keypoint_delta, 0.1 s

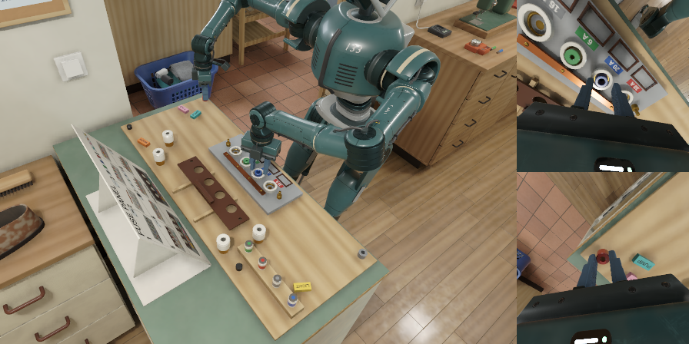R -167 824 1190, 0 100 0, 17 0 -99, 23. L 45 809 785, 0 100 0, 92 0 -39, 34. Base. Camera 873, 4 73 69, 100 -5 0

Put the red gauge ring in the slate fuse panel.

R519476465502500486497500514 L531485472500500500500501500 B500500500
